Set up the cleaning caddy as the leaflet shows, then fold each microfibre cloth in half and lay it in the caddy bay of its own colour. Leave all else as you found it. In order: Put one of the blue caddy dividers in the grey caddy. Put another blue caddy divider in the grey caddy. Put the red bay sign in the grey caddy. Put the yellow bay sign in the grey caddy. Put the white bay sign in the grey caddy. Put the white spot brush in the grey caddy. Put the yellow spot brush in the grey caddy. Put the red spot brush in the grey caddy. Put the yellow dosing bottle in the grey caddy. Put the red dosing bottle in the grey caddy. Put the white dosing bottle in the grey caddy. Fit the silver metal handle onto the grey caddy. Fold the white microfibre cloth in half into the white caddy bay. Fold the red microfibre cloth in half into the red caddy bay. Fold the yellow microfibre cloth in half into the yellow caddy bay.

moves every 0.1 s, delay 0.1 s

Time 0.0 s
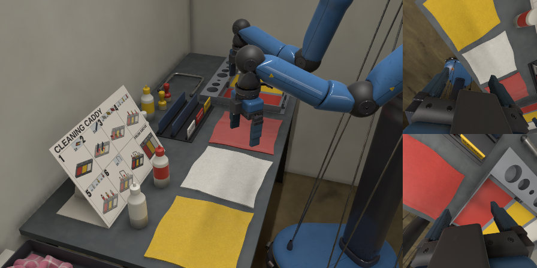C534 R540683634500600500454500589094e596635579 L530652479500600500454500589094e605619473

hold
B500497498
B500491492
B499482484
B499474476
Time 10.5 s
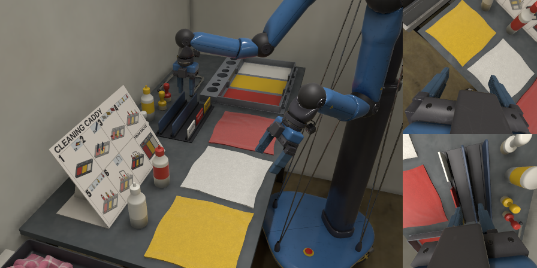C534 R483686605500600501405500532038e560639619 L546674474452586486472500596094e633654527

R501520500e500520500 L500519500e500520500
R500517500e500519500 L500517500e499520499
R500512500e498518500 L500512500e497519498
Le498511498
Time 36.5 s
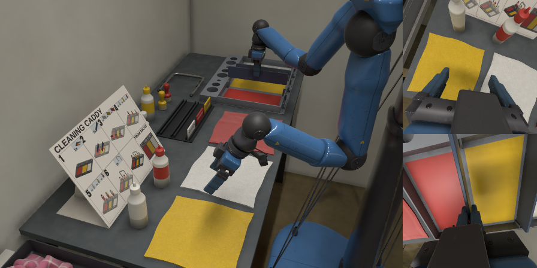C534 R566696674500600499533501595010e609653609 L506682464451586509518500598094e606664472

R500507498
R500507499
R500506500
R500504500
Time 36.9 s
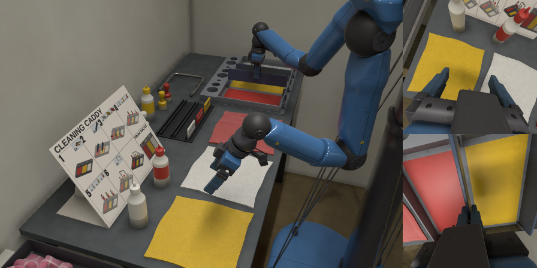C534 R566699674500600499532501595010e609653609 L505682464451586509518500598094e606664472

R501502499
hold
hold
hold
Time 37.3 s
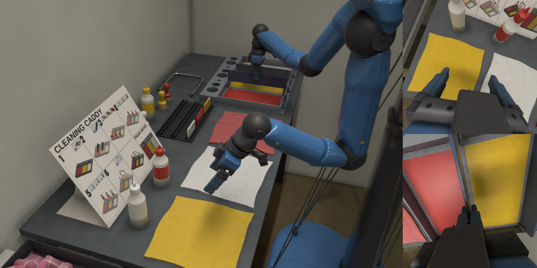C534 R566701674500600499532501595010e610653608 L506682464451586509518500598094e606664472

R500500500
R500501500
R500502500
R500503500
R500504500
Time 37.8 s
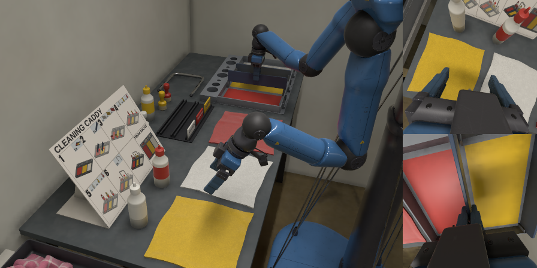C534 R566702674500600499533501595010e610653608 L505682464451586509518500598094e606664472

R500505500
R501505500
R501506500
R501507500501500501500
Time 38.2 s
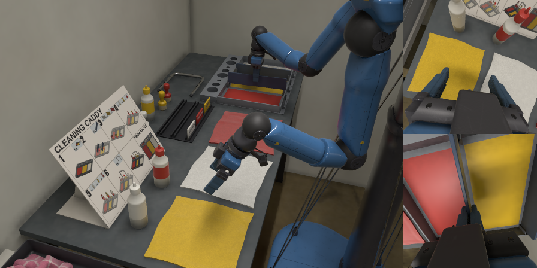C534 R565704674501600499532500595010e609653609 L505682464451586509518500598094e606664472

R502508500
R502507499
R502497499
hold
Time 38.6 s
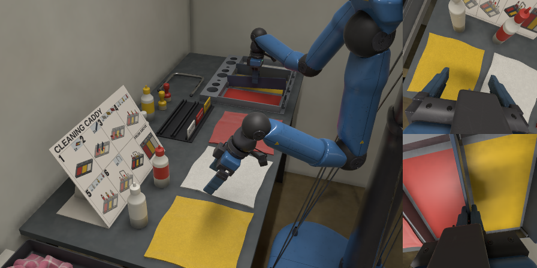C534 R565705674501600500532500595010e609653608 L505682464451587509518500598094e606664472

hold
hold
hold
hold
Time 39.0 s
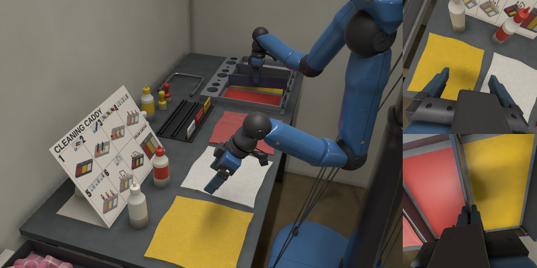C534 R566704674500600500533500595010e610654608 L506682464451586509518500598094e606664472

R501500500
R502500500
R502501500
R501503500
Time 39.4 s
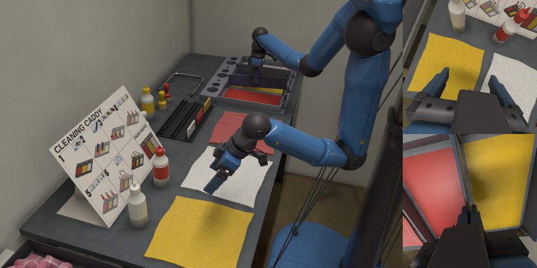C534 R566705674501600500533500595010e610654608 L506682464451586509518500598094e606664472

R500504500
R499505500
R500505501
R500505501
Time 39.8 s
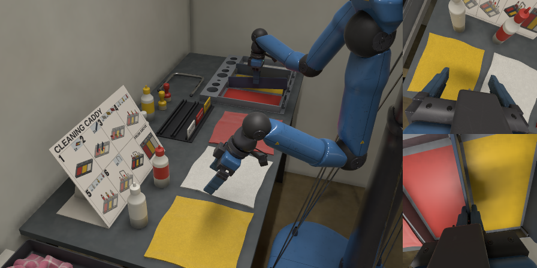C534 R566706674501600500533500595010e610653608 L505682464451586509518500598094e606664472

R501507500
R501509500
R500500500
hold
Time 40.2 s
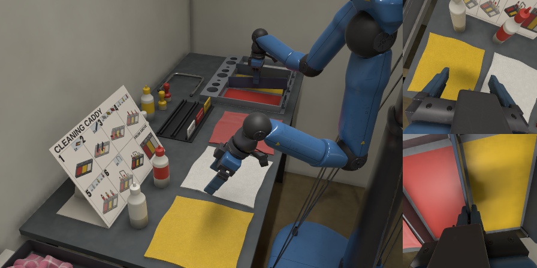C534 R566706674501600500532500595010e610654608 L506682464451586509518500598094e606664472

hold
hold
hold
hold
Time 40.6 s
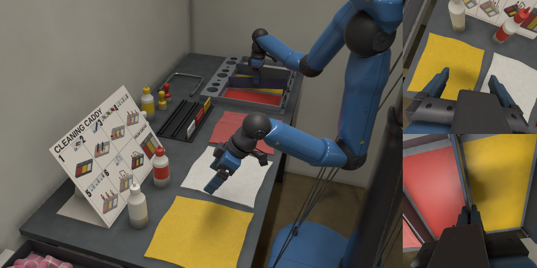C534 R566706674501600500532500595010e610654608 L506682464451586509518500598094e606664472

hold
R499500500
R498500500
R496500500
R496501500
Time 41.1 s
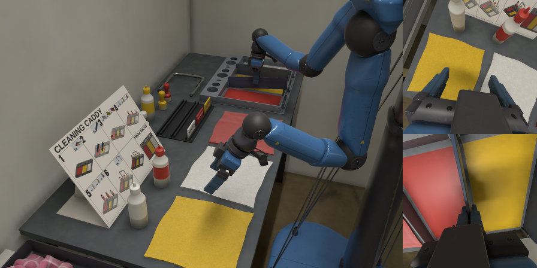C534 R565706674500600500533500595010e610653608 L506682464451586509518500598094e606664472

R497502500
R498503500
R500503500
R501504500
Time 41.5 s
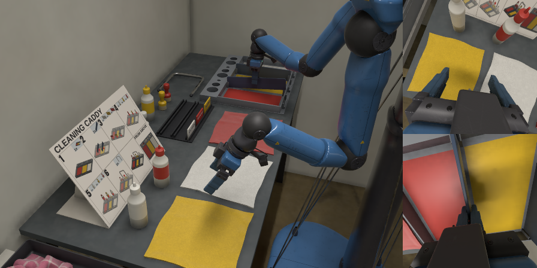C534 R564707674500600500533500595010e609653608 L506682464451586509518500598094e606664472

R502506500
R502508500
R500500501
hold
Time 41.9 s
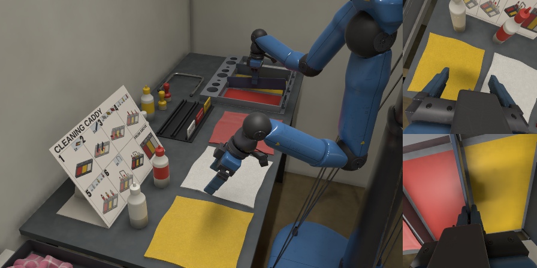C534 R564707674500600501533500595010e609653608 L506682464451586509518500598094e606664472

hold
R500500499500500500500
R500500499
hold
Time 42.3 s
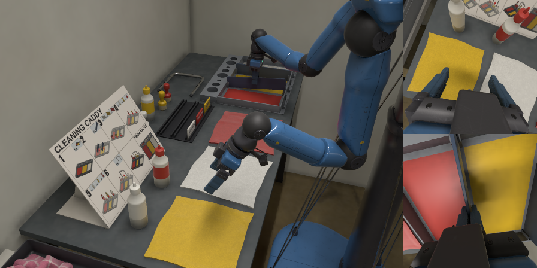C534 R564707674499600500533500595010e609653608 L506682464451586509518500598094e606664472

R501500500
hold
R501501500
R500502499500500501500
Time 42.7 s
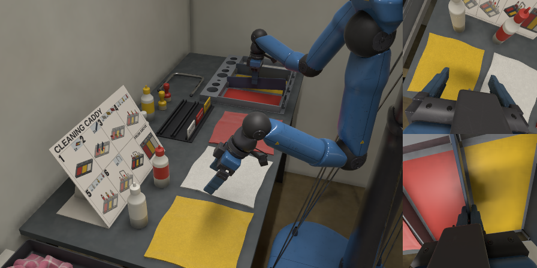C534 R564707674499600500532500595010e610653608 L505682464451586509518500598094e606664472

R500502499
R501502500500500501500
R501503500500500502500
R501503500501500502500
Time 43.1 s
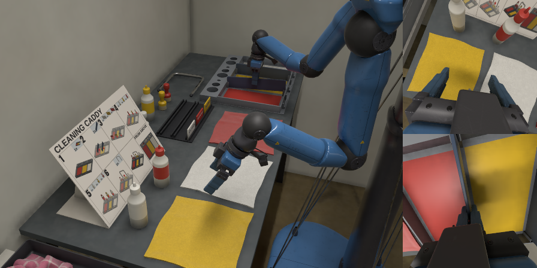C534 R564708674496600501532500595010e610654607 L505682464451586509518500598094e606664472

R501503499501500501500
R500502500500500501500
R500503500500500502500
R500503500
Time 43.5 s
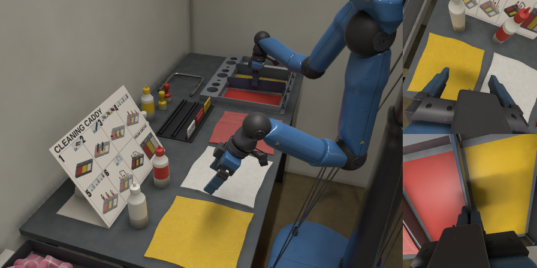C534 R564709674493600502532501595010e612655606 L506682464451586509518500598094e606664472

R500502499501501501500
R500502500501500501500
R500502500500500501500
R500502500
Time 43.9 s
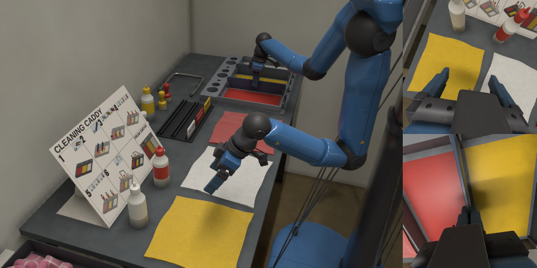C534 R564710674490599503533500595010e613656605 L506682464451586509518500598094e606664472

R500501500500500500500
R500501500
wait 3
R500501500
R500502500
R500503500
R500504500
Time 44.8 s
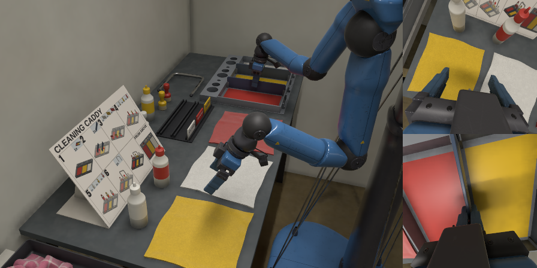C534 R564710674490599503533500595010e613656605 L506682464451586509518500598094e606664472

R500505500
R500506500
hold
R500507500
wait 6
R500504500500500500521
R499501500
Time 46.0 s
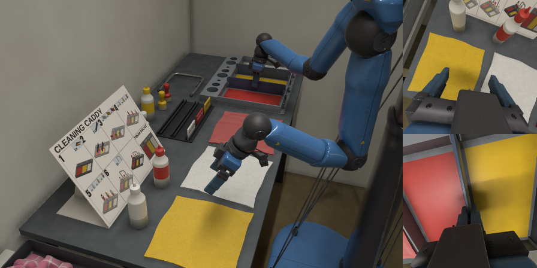C534 R564710674490599504532500595010e613656605 L506682464451586509518500598094e606664472

hold
hold
hold
hold
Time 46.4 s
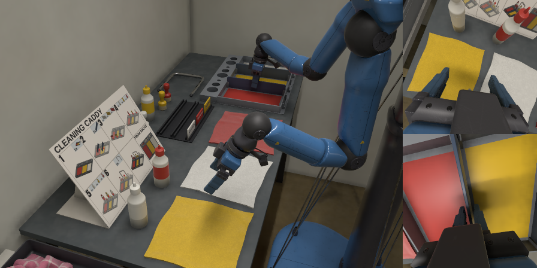C534 R564711674490599503532500595028e613656605 L506682464451586509518500598094e606664472

hold
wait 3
R501490500
R500480500499500499500
R499472498499500498500
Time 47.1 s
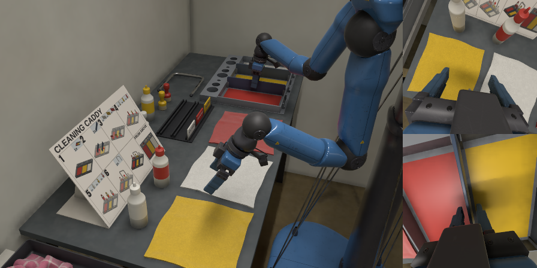C534 R564708674490599503533500595031e613655605 L505682464451586509518500598094e606664472

R497468494499499498500
R490477487500493499500
R482490481500486499500
R478498478500484499500
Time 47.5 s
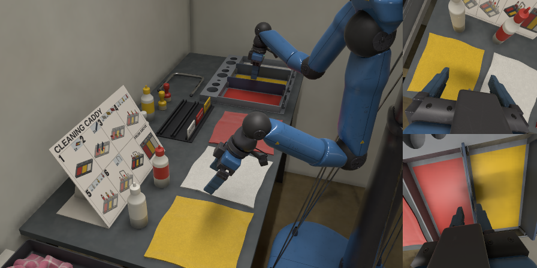C534 R562697671492600503528500596031e611655605 L506682464451586509518500598094e606664472

R476500477500484499500
R477500476500484499500
R478499476500483499500
R478499476500483499500
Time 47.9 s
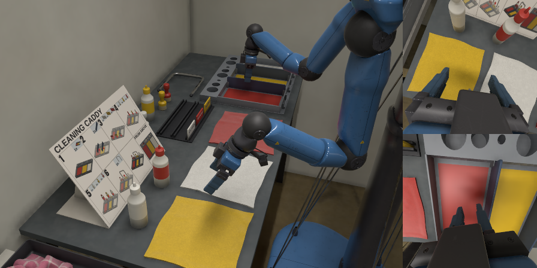C534 R551696660493600501500499600031e607655601 L505682464451586509518500598094e606664472

R478499476501484499500
R477499476501484499500
R476500476500484500500
R476500477500484500500
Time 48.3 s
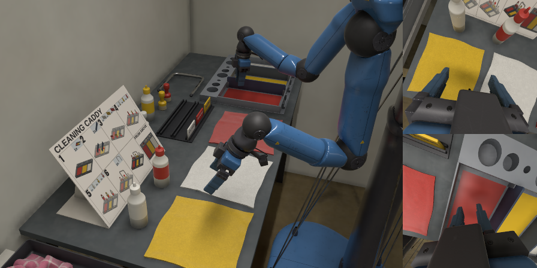C534 R542696651495600501478498597031e604655599 L506682464451586509518500598094e606664472

R477500477500484499500
R477500477500484499500
R477501476500483499500
R477501476500483500500
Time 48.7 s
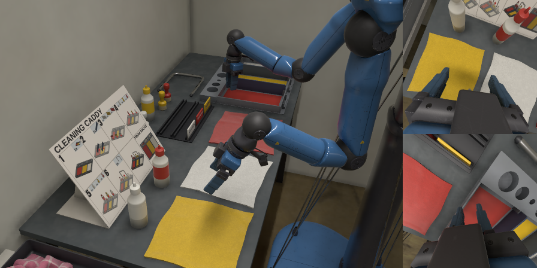C534 R530696639497600500451499587031e597653596 L506682464451586509518500598094e606664472

R477500476500484500500
R478498476500484499500
R478498476501484499500
R478498477501484500500
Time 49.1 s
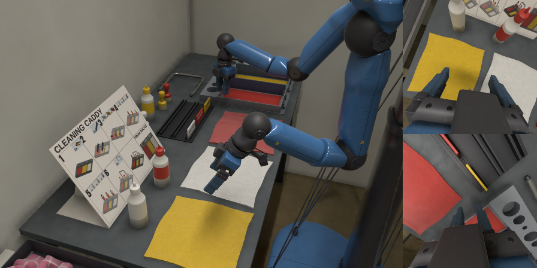C534 R521696629498600499433499574031e592651594 L506682464451586509518500598094e606664472

R478499477500484500500
R478499477500484499500
R478500476500484499500
R478502475500484500500
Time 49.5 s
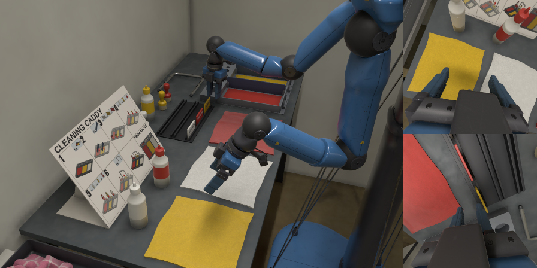C534 R511696619499600500417499555031e585648591 L506682464451586509518500598094e606664472

R478504473500486500500
R479507474500490500500
R482509476500493500500
R487508481500496500500
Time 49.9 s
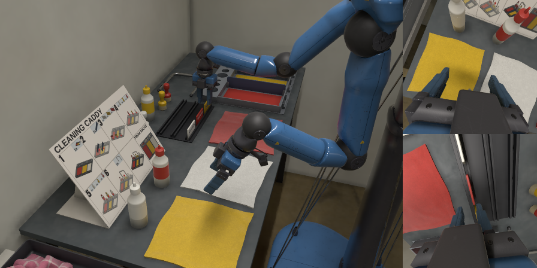C534 R501698608500600500407500537031e578644587 L505682464451586509518500598094e606664472

R491505488
R496502494500499501500
R499500498
hold
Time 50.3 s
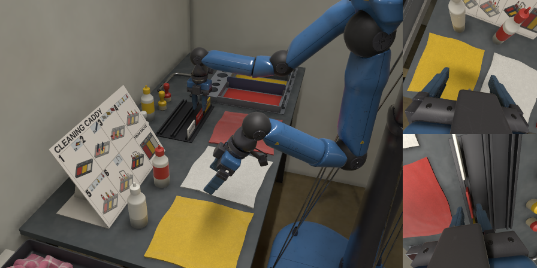C534 R497701601500600500405500532031e575642585 L505682464451586509518500598094e606664472

hold
R500502500
R500504500
R500507500
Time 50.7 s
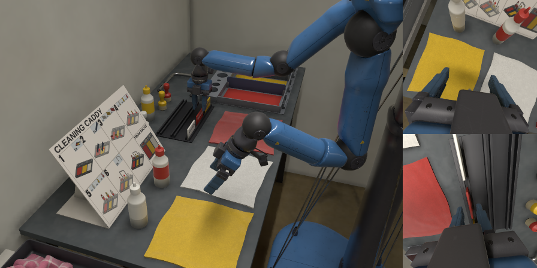C534 R497702602500600500405500532031e575642585 L506682464451586509518500598094e606664472

R499510499
R499510499
R499508500
R500506500
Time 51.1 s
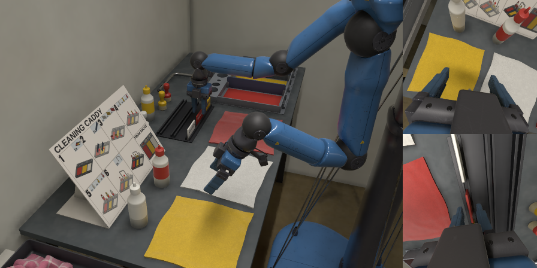C534 R496705601500600500405500532031e574641585 L506682464451586509518500598094e606664472

R500504500
hold
hold
R500499500500500500469
hold
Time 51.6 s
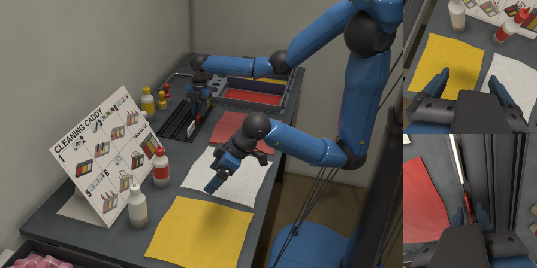C534 R496707601500600500405500532031e574641585 L505682464451586509518500598094e606664472

hold
hold
hold
hold
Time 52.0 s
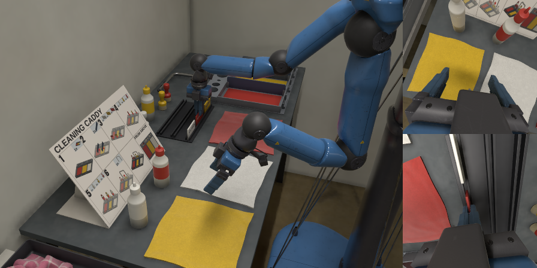C534 R496707601500600500405500532005e574641585 L505682464451586509518500598094e606664472

hold
hold
R500490500
R502481500
R509476502
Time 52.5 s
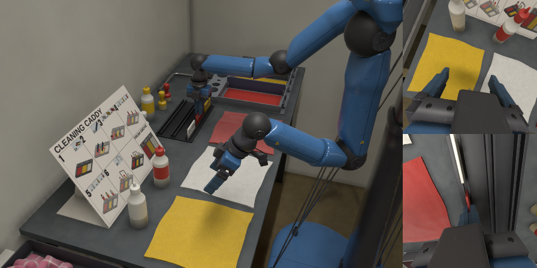C534 R496704601500600500405500532004e575642585 L505682464451586509518500598094e606664472

R518476505501500499500
R531485508
R542495511501500499500
R546500512502500499500
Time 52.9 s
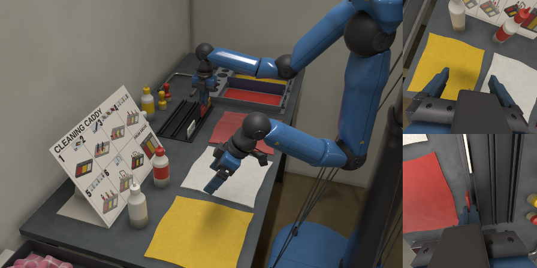C534 R506696604500600501405499532004e586650585 L505682464451586509518500598094e606664472

R546501512
R546501514502500499500
R545500515502500498500
R545500515
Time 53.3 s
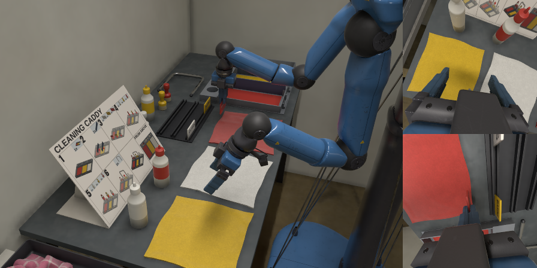C534 R524696609500600504405499532004e598656584 L506682464451586509518500598094e606664472

R545500516
R544500518501500499500
R543500519
R543500519
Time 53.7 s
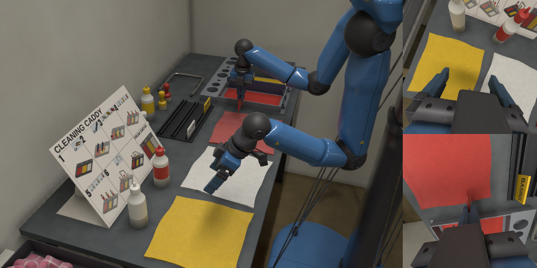C534 R544696616501600505405500532004e613661582 L505682464451586509518500598094e606664472

R542500519
R542501520
R542502521
R542501521501500499500
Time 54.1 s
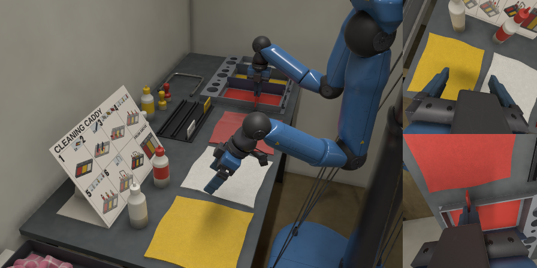C534 R563696625501600505405500532004e624663579 L506682464451586509518500598094e606664472

R542500521
R541500521
R540501520
R537503517499500500500
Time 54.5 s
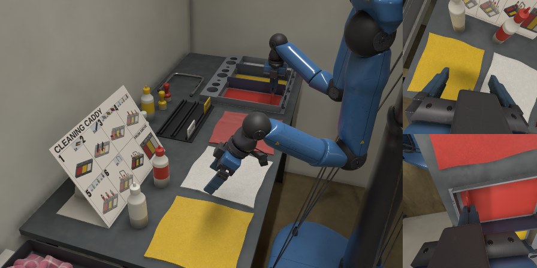C534 R583696635502600505405500532004e632664574 L506682464451586509518500598094e606664472

R531505515497500501500
R522506511496500501500
R514505506497500501500
R507503503
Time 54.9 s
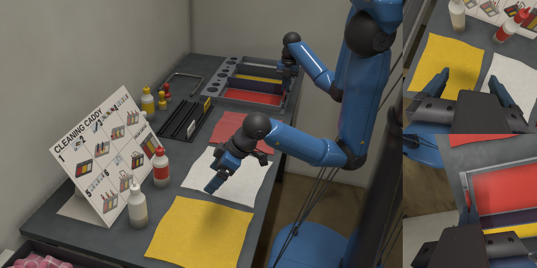C534 R596699640500600501405500532004e633664573 L506682464451586509518500598094e606664472

hold
hold
hold
R500499500
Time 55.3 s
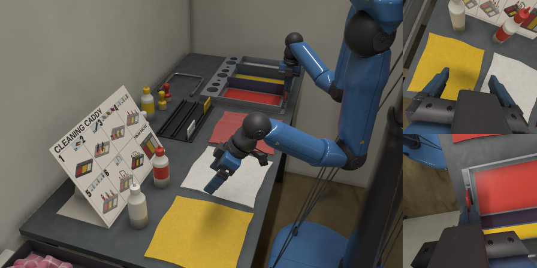C534 R597699641500600500405500532004e633664573 L506682464451586509518500598094e606664472

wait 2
R499500500
R498501500
R497502500
R497502500500501500500
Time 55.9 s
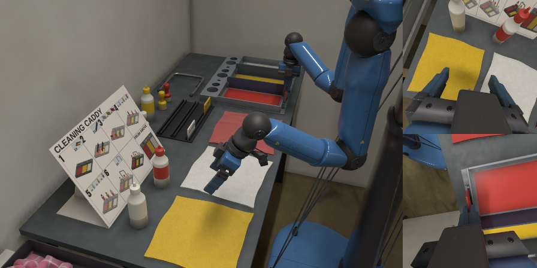C534 R596699641500600500405500532004e633664574 L506682464451586509518500598094e606664472

R498503500
R500503500
R501503499
hold
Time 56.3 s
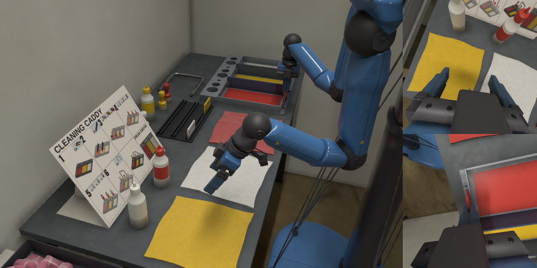C534 R596701641500600500406500533004e633664573 L506682464451586509518500598094e606664472

hold
R500500500
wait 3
R500500500
R499500500
R499501501
R500503501
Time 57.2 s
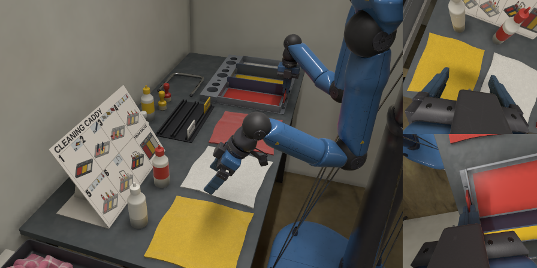C534 R595701641500600500406500533004e633664573 L506682464451586509518500598094e606664472

R500504500
R500504500
R500505500
R500505499
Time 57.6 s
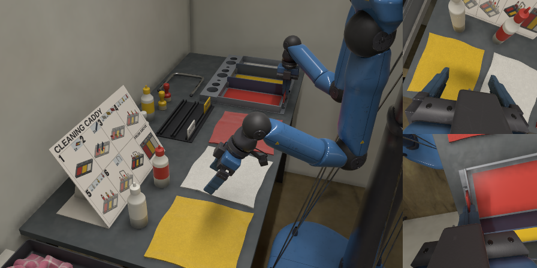C534 R595703641500600500406500533004e633664573 L506682464451586509518500598094e606664472

R500504499
R500504500
R500505501
R500505501
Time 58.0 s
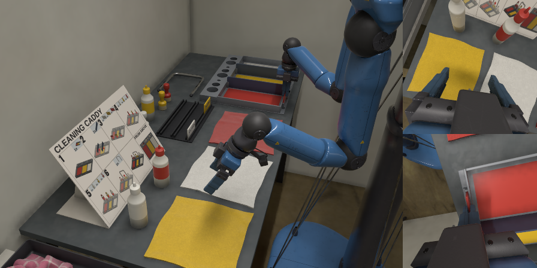C534 R595705641500600500406500533004e633664573 L506682464451586509518500598094e606664472

R500505500
R500505500
R500504500
R500500500
